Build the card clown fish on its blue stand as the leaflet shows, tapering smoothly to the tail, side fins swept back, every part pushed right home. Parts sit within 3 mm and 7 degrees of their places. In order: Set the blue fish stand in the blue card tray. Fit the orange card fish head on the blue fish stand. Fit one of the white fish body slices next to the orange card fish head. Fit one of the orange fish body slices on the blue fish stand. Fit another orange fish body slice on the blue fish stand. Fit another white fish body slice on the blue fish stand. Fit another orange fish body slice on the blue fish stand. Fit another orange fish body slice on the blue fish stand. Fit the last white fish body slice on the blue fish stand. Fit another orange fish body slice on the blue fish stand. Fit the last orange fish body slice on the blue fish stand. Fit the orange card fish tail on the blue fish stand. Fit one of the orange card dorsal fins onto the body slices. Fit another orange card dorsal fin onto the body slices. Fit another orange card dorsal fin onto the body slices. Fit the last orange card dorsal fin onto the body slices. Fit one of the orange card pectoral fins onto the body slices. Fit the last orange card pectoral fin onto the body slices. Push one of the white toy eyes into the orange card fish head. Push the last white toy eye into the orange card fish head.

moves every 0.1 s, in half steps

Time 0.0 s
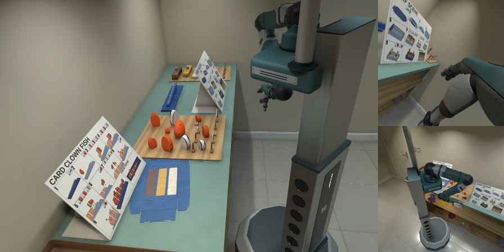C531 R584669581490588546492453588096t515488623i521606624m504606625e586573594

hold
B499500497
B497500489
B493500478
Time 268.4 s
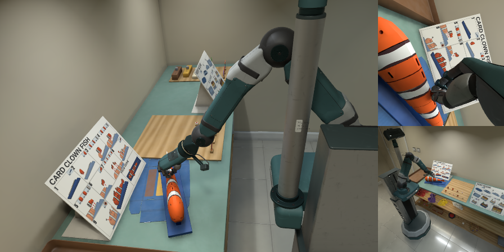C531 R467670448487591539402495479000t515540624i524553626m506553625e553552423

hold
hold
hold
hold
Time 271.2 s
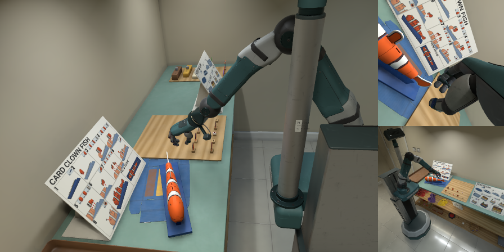C531 R480658483497593538401493509022t515528624i524566625m506565625e564547433

R510500525
hold
hold
hold
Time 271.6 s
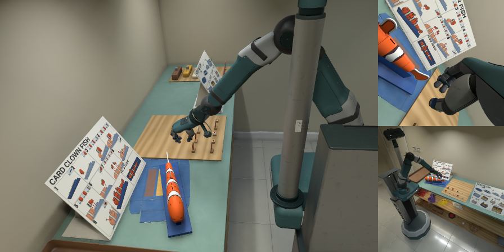C531 R481658486498593538401494511022t515528624i524566625m506565625e565548434

hold
B501500500
B508500500
B518500500
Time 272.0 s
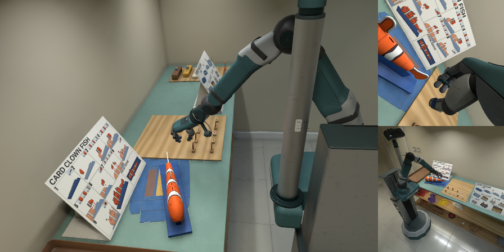C531 R481658487498592538401494511022t515528624i524566625m506565625e565548435

B530500500
B541500500
R501500503 B550500500
B556500500
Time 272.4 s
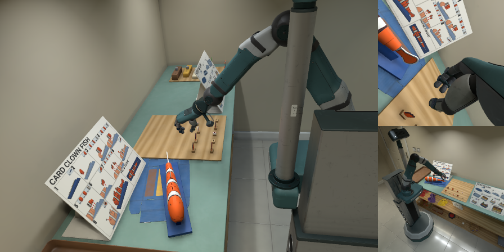C531 R485658506498592538401494511022t515528624i524566625m506565625e568548451

B562500500
B565500500
B566500500
B565500500
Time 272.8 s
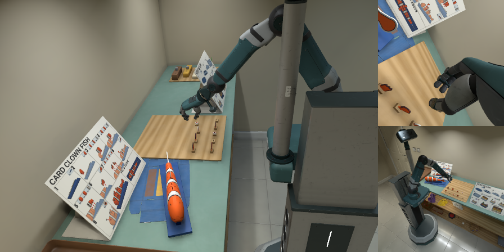C531 R490658534498592538401494511022t515528624i524566625m506565625e572548479

B561500500
B556500500
B549500500
B540500500
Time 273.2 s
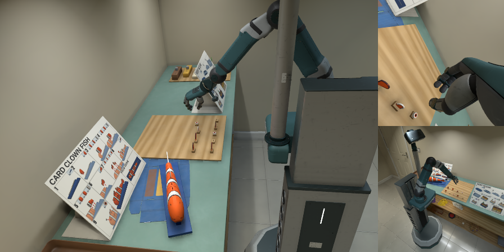C531 R494658557498593538401494511022t515528624i524566625m506565625e577548503

B529500500
B518500500
hold
hold
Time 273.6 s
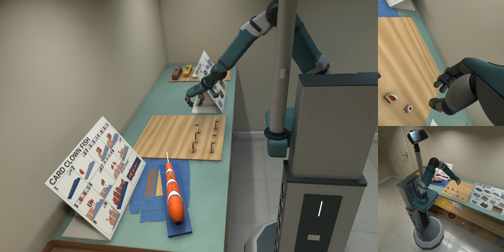C531 R495658564498593538401494511022t515528624i524566625m506565625e578548511

hold
hold
hold
hold
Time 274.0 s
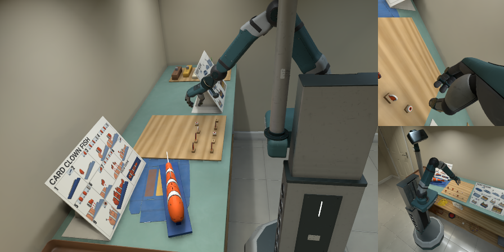C531 R495658563498592538401494511022t515528624i524566625m506565625e578548511

R501502498t500499500i500501500m500502500
R503518499t500487500i500513500m500514500
R503540499t500480500i500519500m500519500
R501564498m500516500
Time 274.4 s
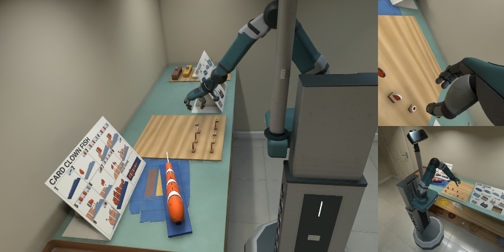C531 R495664563498592538401494511051t515514624i524580626m506580625e576549512

R501582498
R501584498
R502576496i500501500
R502558496
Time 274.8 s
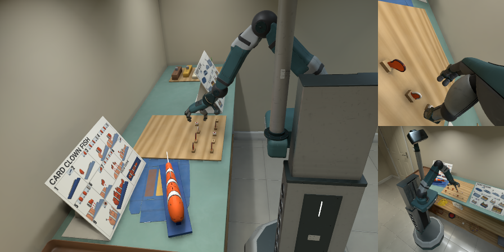C531 R495681563498593538401494511062t515508624i524585625m506585625e567558518

R502542496
R501522498
R501506498
hold
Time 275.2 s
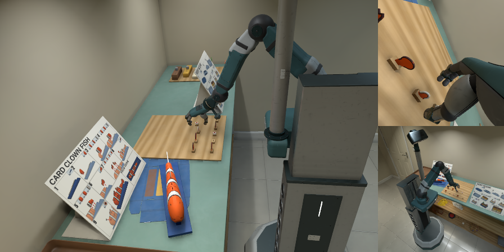C531 R495685562498593538401494511062t515508624i524585625m506585625e564561519

hold
R502516501497502501500t501507500i500494500m500494500
R503532499496504503500t501513500i500488500m500488500
R500538500t500513500i500488500m500488500
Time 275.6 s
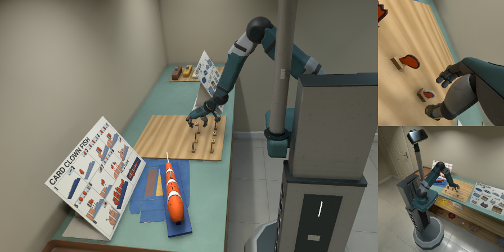C531 R496690562498593537401493513045t515516624i524577626m506577625e562563521

R500532500t500511500i500488500m500488500
R501518498t500509500i500494500m500495500
R501506498t500507500i500494500m500495500
Rt500502500m500496500
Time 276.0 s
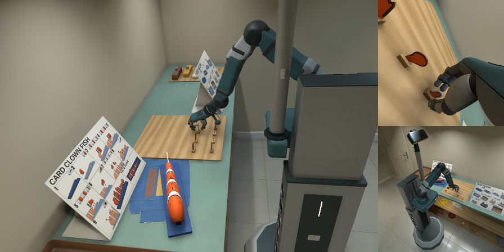C531 R495693562498593537401493513026t515527624i524567626m506568625e560567522

Rt500498500i500499500m501500500
Rt500504499i499496499m500498499
Rt500504500i500494500m500495500
Ri500495500m500496500
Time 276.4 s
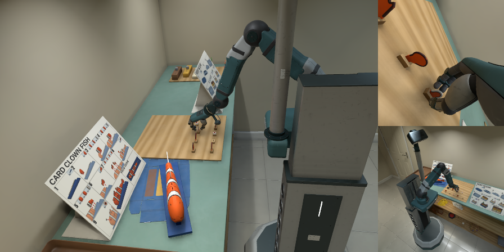C531 R495693562498593537401493513018t515529624i524562625m506564625e560567522

R502500501t500503500i500496500m500496500
Rt500503500i500494500m500496500
Rt500503500m500496500
Rt500503500i500495500m500496500
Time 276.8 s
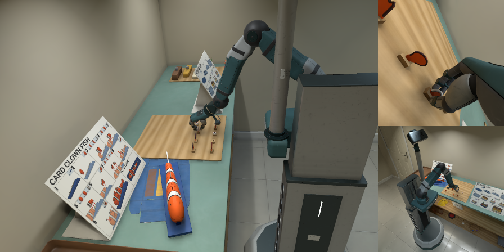C531 R496693562498593537401493513010t515533624i524556626m506559625e560567522

Rt500504500i500494499m500496500
Ri500496499m500496500
Rt500504500i500500499m500496500
Rt500504500m500495500
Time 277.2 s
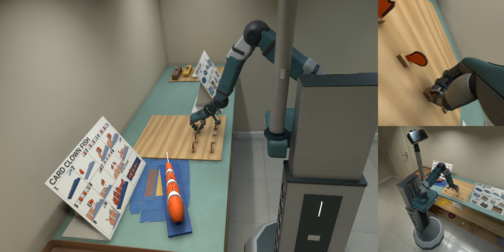C531 R495693562498593537401493513003t516537624i524555625m506555625e560567522

Rt499504500i499500500m500495500
Rt499504500i499500500m500501500
Rt499500500m500498499
Rt501504498i500498499m499495498
Rt501509497i499495499m499492497
Rt502512496i499494498m499492496
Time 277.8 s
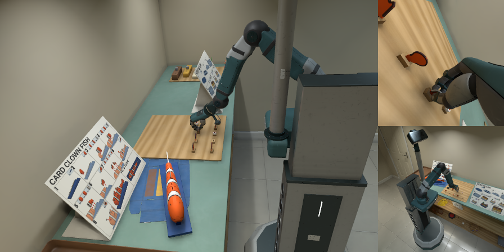C531 R495693562498593537401493513000t515540624i524555625m506553626e560567522

hold
Ri499495498m500492496
R500494500t501511496
R501486498
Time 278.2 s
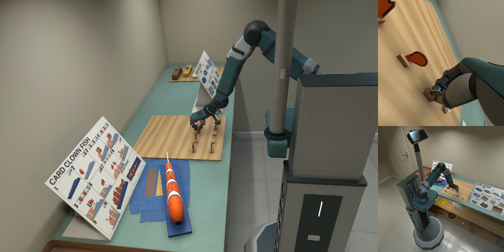C531 R495693562498593537401493513000t515540624i523554625m507553626e560566522

R501474498
R496460494
R489438474498494499500
R478418451500488500500
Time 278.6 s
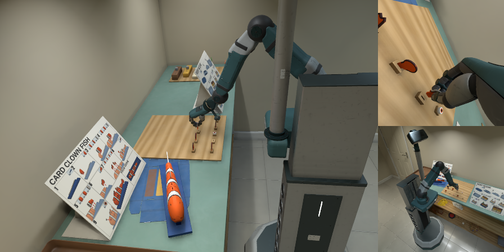C531 R494684560497593536401493511000t516540624i523554625m507553625e564560518

R470416426500484500500
R467424411500480500500
R465432406499480497500
R463436405499480497500
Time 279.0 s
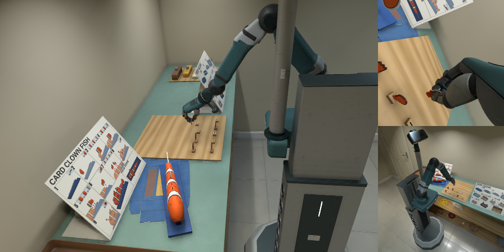C531 R487667542493593536400493498000t516540624i523554625m507553625e571550506

R460438406500480500500
R462442411500480500500
R467448423500482500500
R474458435500486500500
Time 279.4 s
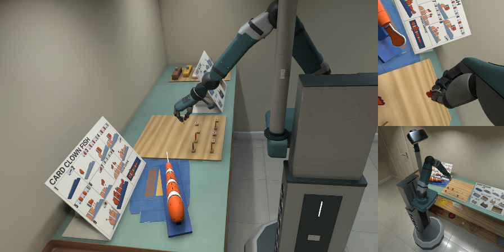C531 R479655525488593535402494483000t516540624i523554625m507553625e576546498

R487476460
hold
hold
R498500499500500500500
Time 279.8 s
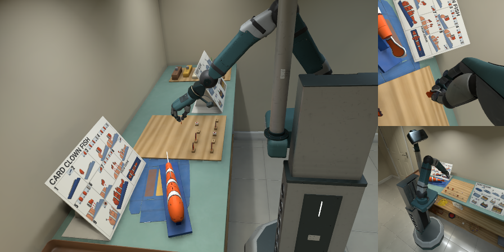C531 R478652520487593534402494480000t516540624i523554625m507553625e577545496

hold
B493500500
B481500500
B468500500
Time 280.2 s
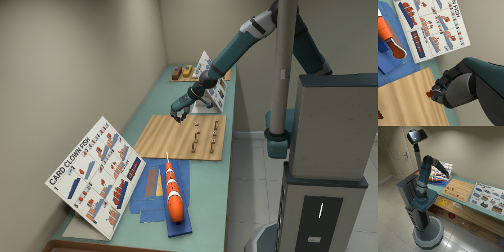C531 R477652517487593534402494480000t516540624i523554625m507553625e576545493

B457500501
B448500501
B441500501
B438500501
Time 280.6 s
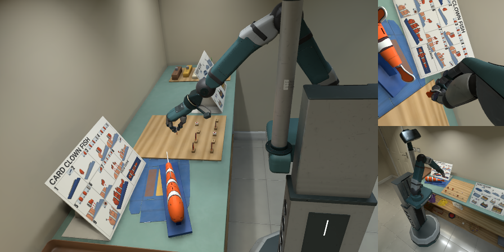C531 R473652495487593534402494480000t516540624i523554625m507553625e572545471

B437500500
B440500500
B446500501
B454500501
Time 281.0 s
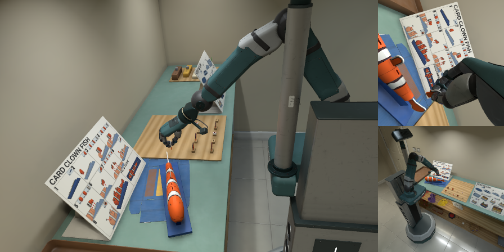C531 R468652469487593535402494480000t516540624i523554625m507553625e568545446

B465500500
B478500500
B491500500
hold
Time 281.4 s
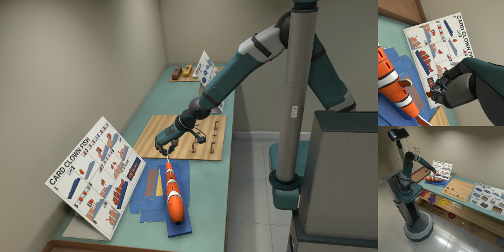C531 R467652458487593535402494480000t516540624i523554625m507553625e566545436

hold
R501500498
hold
hold
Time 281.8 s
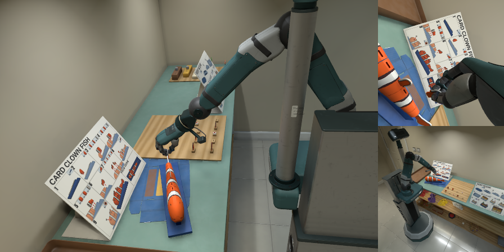C531 R467652458487593535402494480000t516540624i523554625m507553625e566545436

hold
R499516493501496498500
R498534486504494497500
R497550483504494497500
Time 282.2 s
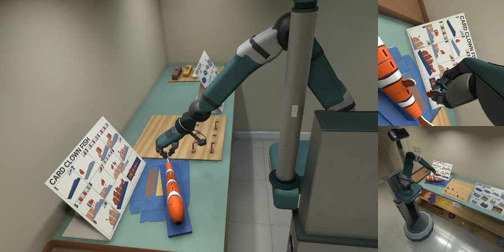C531 R467655457487593535403495477000t516540624i523554625m507553625e564546436

R500558482504494497500
R500550487503494499500
R499538493
R501520498
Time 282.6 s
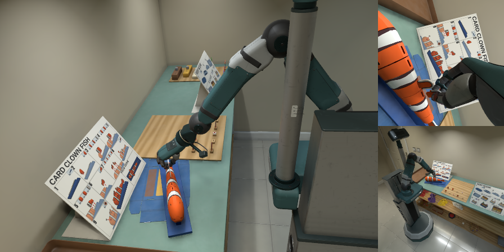C531 R466666455487592536404496473000t516540624i523554625m507553625e557551436

hold
hold
hold
R500500500
R499504497
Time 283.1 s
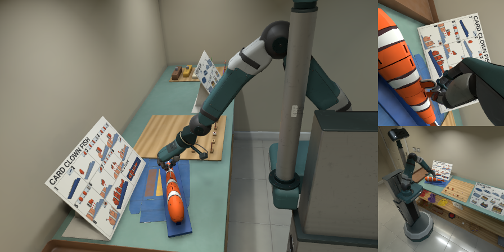C531 R466667455487592536404496474000t516540624i523554625m507553625e557551436

R500508496497502501500
R499510497
R501512498
R501512498
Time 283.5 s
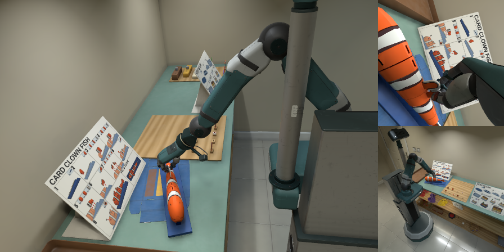C531 R466669454486593535403496474000t516540624i523554625m507553625e556552436

R501512498
R500510500t502512496i499496499
R500508500
hold
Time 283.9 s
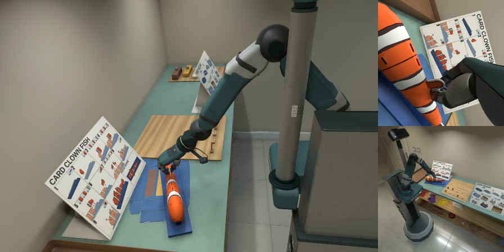C531 R466671454486593535403496474000t516540624i523554625m507552625e554553436

hold
hold
hold
hold
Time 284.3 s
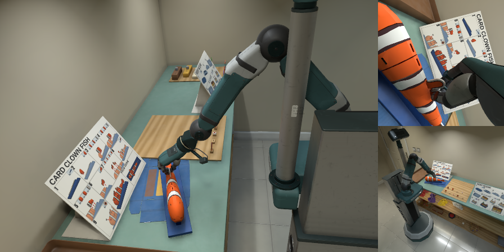C531 R466671454486593535403496474000t516540624i523554626m507552625e554553436

Rt501507498i500497499m499496498
Rt500501500i500499500m500499500
Rt500498500i500502500m500502500
Rt500497500i500504500m500504500
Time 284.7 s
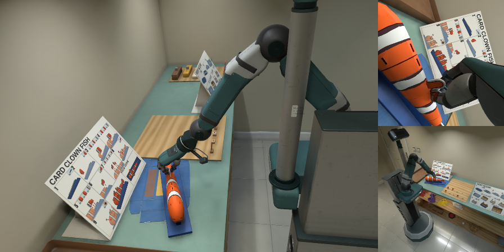C531 R466671454487593535403496474002t516538624i524556626m507554626e554553436

Rt500493500i500510501m500511500
Rt500480500i500519500m500519500
Rt500472500i499523500m500522500
Rm499518500
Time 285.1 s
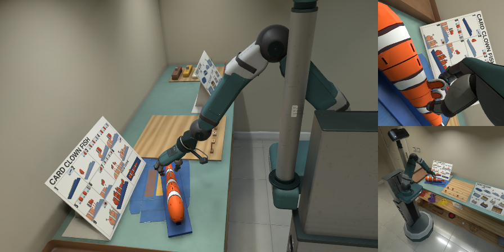C531 R466671454487593535403496474045t516516625i523577626m507575626e554553436

Ri500512499m499513499
hold
Rm500504500
hold
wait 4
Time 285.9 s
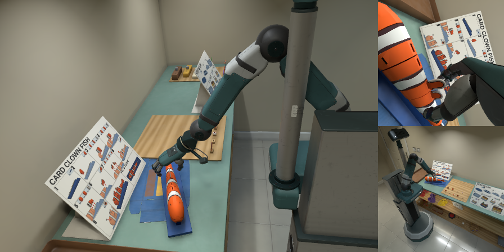C531 R466671454487593535403496474063t516508624i523586625m506586625e554553436

R501490503
R504470506
R510466525502504501500
R526488567504512502500
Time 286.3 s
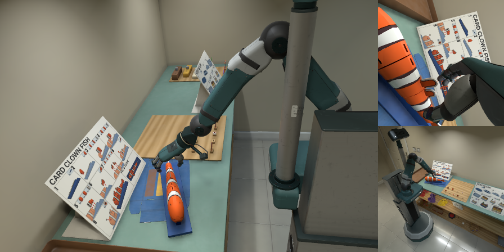C531 R467667456487592536403496475063t516508624i523586625m506586625e557551437

R535512603504518502500
R535524616504520502500t499500500
R534524618506520501500
R535526621506520501500
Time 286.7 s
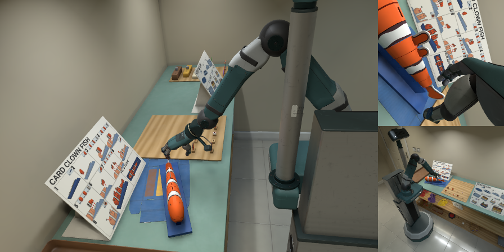C531 R475670479491591540401495489063t515508624i523586625m506586625e558552446

R539528623506520501500
R540528624506520501500
R540528619506520501500
R539528609506518501500
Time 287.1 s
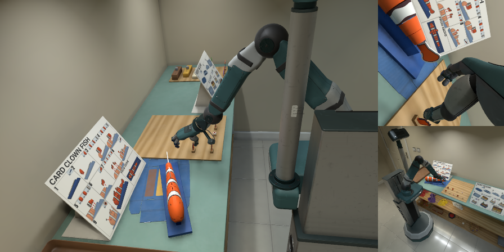C531 R483676504497589545400494504063t515508624i523586625m506586625e557557457

R533528593504514500500
R525528566504510500500
R517524542504506502500
R510514521502504501500
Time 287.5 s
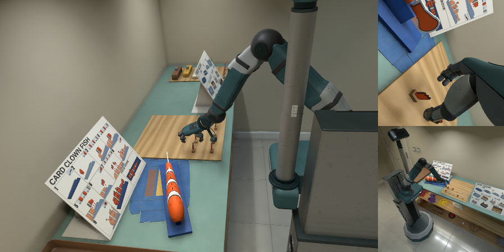C531 R488682519500588547401494512063t515508624i523586625m506586625e556562465

hold
hold
hold
R499520502t500510500i500490500m500490500
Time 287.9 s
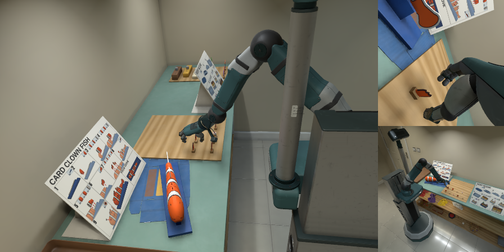C531 R489683520500588547401494513062t515508624i523585625m506585625e556563466

R497538501t500512500i500487500m500488500
R498544499t500512500i500488500m500488500
R498538499t500510500i500488500m500488500
R500522500t500509500i500496500m500495500
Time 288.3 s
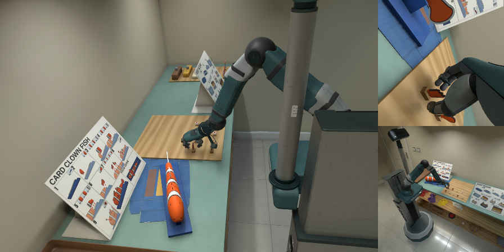C531 R488692520501588547401494513031t515523624i524569625m506569626e552569468

Rt500503500i500495500m500495500
R501500498t500503500m500497500
Rt500502499i500499500m500498499
Rt501510498i500496499m500495498
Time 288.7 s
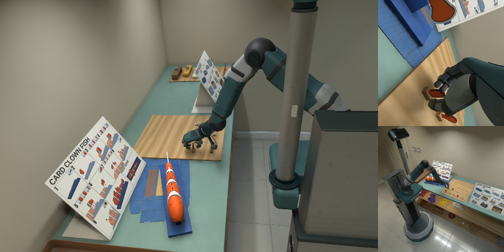C531 R488692520500588547401494513024t515527624i524566625m506566625e552569469

Rt500503500i500499500m500498500
R500500500t500501501i500496501m500497501
Rt500501501i500497501m500497501
Rt500503500i500495500m500495500
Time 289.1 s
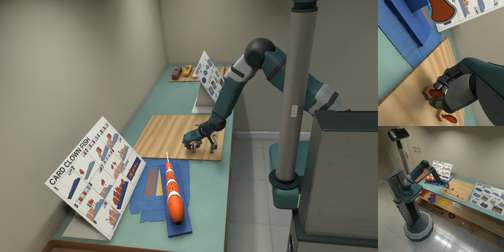C531 R488692520500588547401494513016t515531624i524562626m506561625e552569469

Rt500505500i500493500m500495500
Rt500505500i500494500m500495500
Rt500504500i500493500m500495500
Rt500504500i500493499m500494500
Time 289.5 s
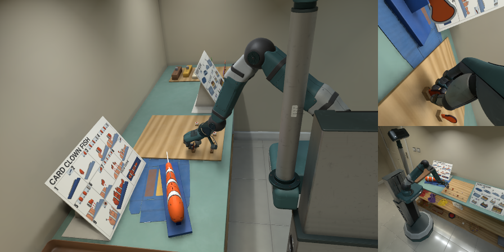C531 R488692520500588547401494513004t516536624i524555626m507555626e552569469

Rt500504500i500496499m500495500
Rt500504500i500499499m500499499
Rt500501500i499497499m500498499
R503496499t500505498i499495499m499496498
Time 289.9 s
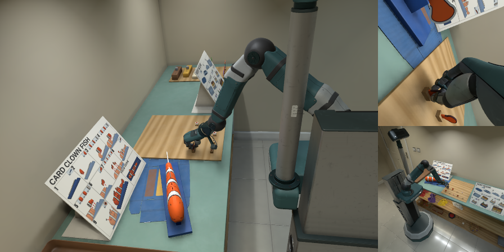C531 R488692520500588547401494513001t516538625i524554626m507554626e552569469

R501490498t501509496i498492497m499493497
R501478498t501512495i498491496m499492496
R499464497i498492497
R494444481500496500500t501513496i498493498
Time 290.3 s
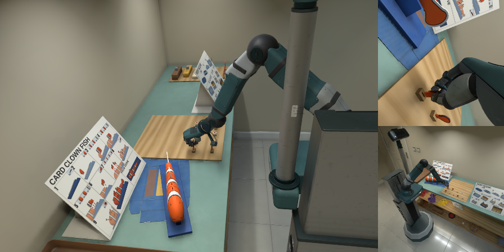C531 R488686519500588547401494512000t515539624i524552625m506552625e554566467

R487420455500492500500
R482414426500486500500
R479422404500482500500
R476432396500480500500
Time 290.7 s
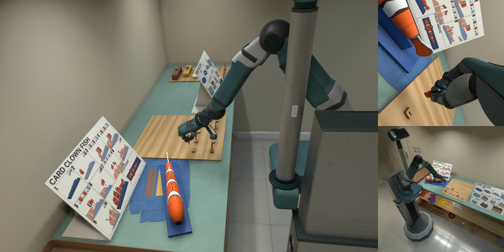C531 R484669503495588547400493501000t515539624i524552626m506552625e560554456

R477438392500478500500
R475440391500478500500
R472440392498478499500
R474444401498480499500
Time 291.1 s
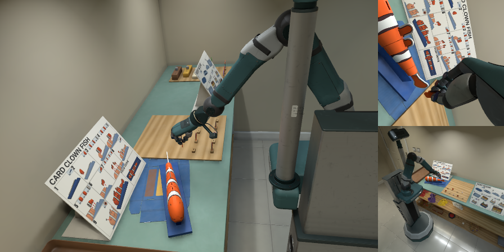C531 R478656480487588546401493485000t515539624i524552626m506552625e567546443

R477452417500484500500
R484466443500488500500
R492484471
Rt501513495m500495498
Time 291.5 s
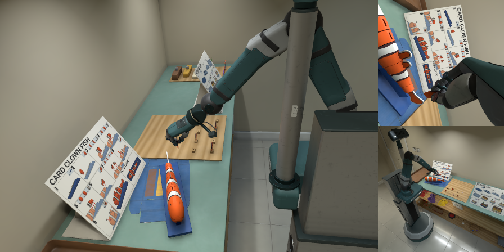C531 R475650471484588545403493478000t515539624i524552626m506552625e572543438

hold
hold
hold
B499500500
